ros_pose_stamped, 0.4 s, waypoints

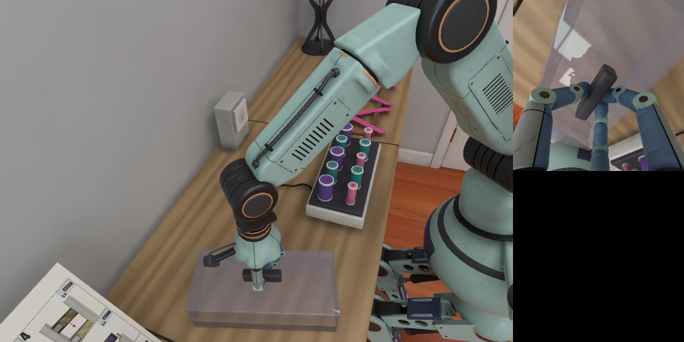R 370 326 98, 0 0 -100, 33 -94 0, 11, tips 0 -19 145, 6 8 142, -7 8 142. Base. Camera 193 627 716, 34 -64 -69, -92 -39 -9
pose: {position: {x: 0.3702, y: 0.3263, z: 0.0976}, orientation: {x: 0.986, y: 0.166, z: -0.001, w: 0.001}}
gripper: {position: 0.0108}
thumb: {thumb_x: 0.0000, thumb_y: -0.0195, thumb_z: 0.1453}
index: {index_x: 0.0057, index_y: 0.0083, index_z: 0.1420}
middle: {middle_x: -0.0066, middle_y: 0.0084, middle_z: 0.1416}
base: {forward: 0.0000, left: 0.0000, turn_left: 0.000}

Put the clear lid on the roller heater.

pose: {position: {x: 0.3708, y: 0.3248, z: 0.1241}, orientation: {x: 0.986, y: 0.166, z: 0.000, w: 0.001}}
gripper: {position: 0.0000}
thumb: {thumb_x: 0.0000, thumb_y: 0.0061, thumb_z: 0.1307}
index: {index_x: -0.0043, index_y: -0.0128, index_z: 0.1300}
middle: {middle_x: 0.0024, middle_y: -0.0097, middle_z: 0.1316}
base: {forward: 0.0000, left: 0.0001, turn_left: 0.000}
